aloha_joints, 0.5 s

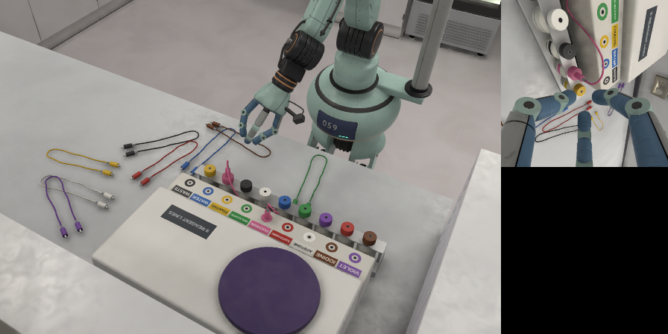R joints 1 9 112 -41 24 79, 549 -73 217, 54 -27 -80, 53 -63 57, 24, tips 0 -20 147, 17 9 147, -17 10 147. Torso joints 298. Base. Camera 1360 392 1027, -62 -35 -70, -50 86 1
[0.012, 0.156, 1.959, -0.714, 0.418, 1.376, 0.17, 0.000, -0.020, 0.147, 0.017, 0.009, 0.147, -0.017, 0.010, 0.147, 0.298, 0.000, 0.000, 0.000]

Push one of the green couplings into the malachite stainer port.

[0.039, 0.063, 2.054, -0.237, 0.384, 1.209, 0.17, 0.000, -0.021, 0.147, 0.018, 0.010, 0.147, -0.017, 0.010, 0.147, 0.298, 0.000, 0.000, 0.000]
